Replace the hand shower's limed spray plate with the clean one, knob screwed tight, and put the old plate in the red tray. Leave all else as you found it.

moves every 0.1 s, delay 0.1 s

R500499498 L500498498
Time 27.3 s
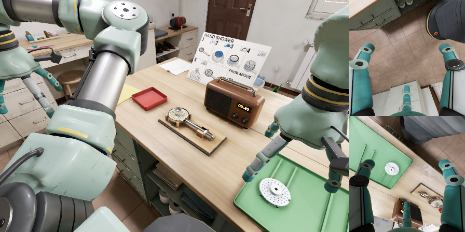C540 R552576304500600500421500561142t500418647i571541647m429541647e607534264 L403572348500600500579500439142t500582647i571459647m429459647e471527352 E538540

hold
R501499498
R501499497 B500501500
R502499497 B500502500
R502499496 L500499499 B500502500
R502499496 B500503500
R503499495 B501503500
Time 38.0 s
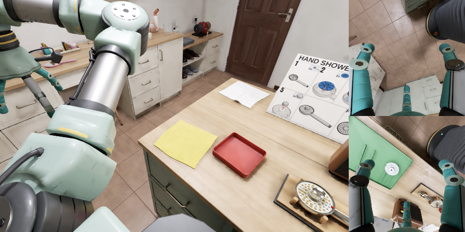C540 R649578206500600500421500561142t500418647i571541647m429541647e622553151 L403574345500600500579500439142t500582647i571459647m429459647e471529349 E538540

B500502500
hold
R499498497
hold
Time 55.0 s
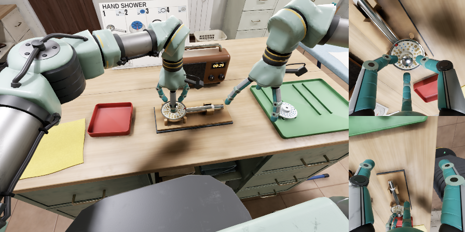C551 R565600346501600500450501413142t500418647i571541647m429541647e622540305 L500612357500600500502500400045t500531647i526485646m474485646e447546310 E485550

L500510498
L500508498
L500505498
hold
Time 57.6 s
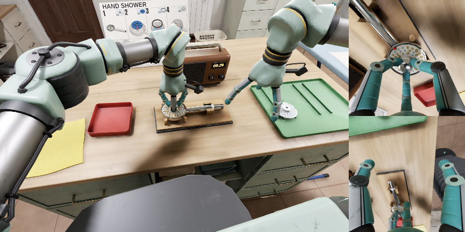C551 R565599346501600500450501413142t500418647i571541647m429541647e622540305 L500616357500600500504500400020t500517645i516490646m485490645e447550310 E485550

L499500498500474500500
L499501498500470500500
L499501499500468500500
L499501499499468500500
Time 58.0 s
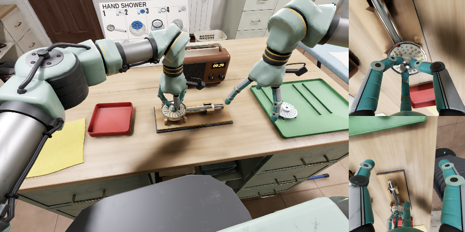C551 R565599346501600500450501413142t500418647i571541647m429541647e622540305 L500616357500600501529501404018t500514643i518494646m488487645e447550310 E485550

L499501499499469500500
L500501499499471500500
L500501499500475500500
L500501500500482501500t500473482i458515465m529528469
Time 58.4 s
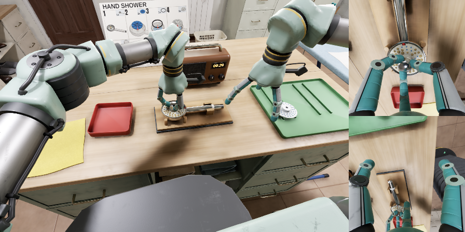C551 R565599347501600500450501413142t500418647i571541647m429541647e622540305 L500616357501600500556500417020t500514643i521497646m491484644e447551310 E485550

hold
Li456513466m527530470
hold
L500501501
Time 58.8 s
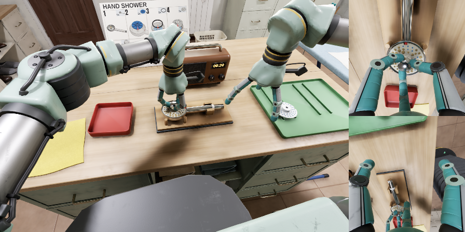C551 R565599347501600500450501413142t500418647i571541647m429541647e622540305 L500616357500600499565499424021t500514643i523498646m492483644e447551311 E485550

Li455512465m526531470
L500501501501498500500
L500501500501493500500i454511465m526532470
L499501499501488500500
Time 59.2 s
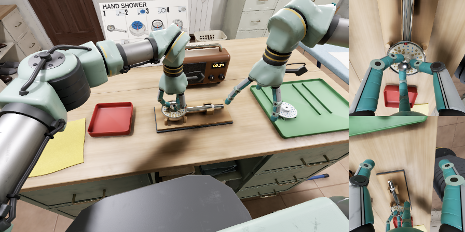C551 R565600347501600500450501413142t500418647i571541647m429541647e622540305 L500616357500600499566500425022t500515643i523497646m492483644e447551311 E485550

L499501498500484500500e501507501
L499501497500481500500
L499501497500480500500
L499501497500479500500
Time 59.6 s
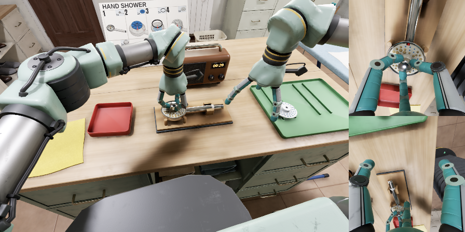C551 R565600347501600500450501413142t500418647i571541647m429541647e622540305 L500616356500600500577500436022t500516644i523496646m491483644e446552310 E485550

L499501497500479500500t501472481i454512465m526533470
L499501497500479500500
L499500498500479500500
L500500498500480500500
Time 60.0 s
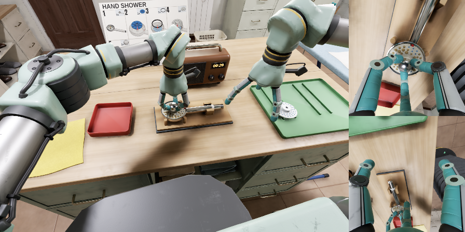C551 R565600346501600500450501413142t500418647i571541647m429541647e622540305 L500616356500600500588500453022t500517644i522495646m488486645e446553310 E485550

L500500498500485500500t501470480
Lt501470480i457515466m532528469
hold
Lt501470480i459517467m534526469
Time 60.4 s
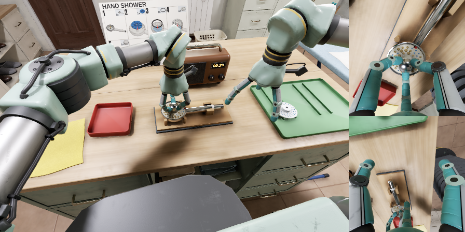C551 R565600346501600500450501413142t500418647i571541647m429541647e622540304 L501616356500600500594500467022t500517644i519492646m485488645e446554310 E485550

hold
hold
L499499498499491500500t501470480i459518467m534525469
L499499499499483500500
L498499501500476500500
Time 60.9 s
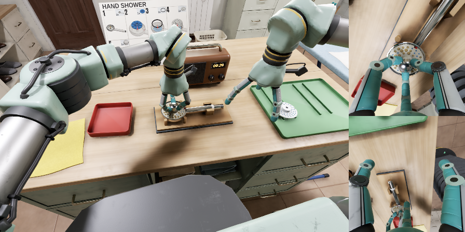C551 R565600346501600500450501413142t500418647i571541647m429541647e622540304 L501616356500600500596500471022t500517644i520493646m486487645e446554310 E485550

L498499501500472500500
L498499501500465500500e504508499
L498499501500458500500i460518467m534525468
L499499500500453499500
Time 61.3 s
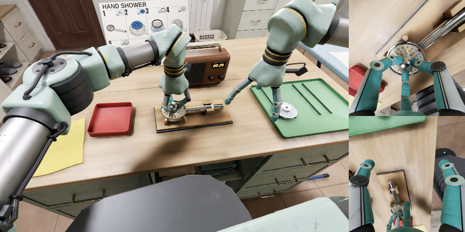C551 R565600346501600500450501413142t500418647i571541647m429541647e622540305 L500616356500600500600500500022t500517644i520493646m486487645e447555310 E485550

L499498500500450500500
L498498500501449500500
L498498500501448500500e503512499
L498498500501448500500t500469479i460518468m534525469
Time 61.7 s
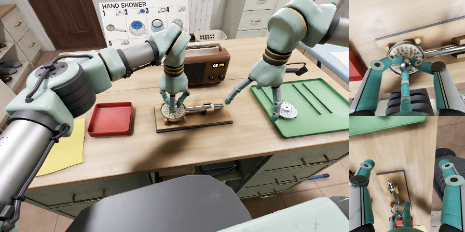C551 R565599346501600500450501413142t500418647i571541647m429541647e622540305 L500616357500600500587501549022t500517644i520494646m486487645e447557310 E485550

L498498499500448500500
L498498499500448500500
L498499499500449500500
L498498499501449500500
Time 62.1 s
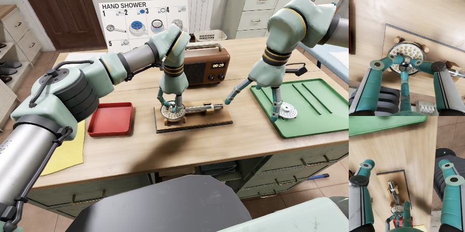C551 R565600346501600500450501413142t500418647i571541647m429541647e622540305 L500616357500600500549501587022t500517644i521494646m487486645e448560310 E485550

L498498499501449500500e503502500
L498498498501448500500
L498498498500448500500
L498498498500448500500e502501499
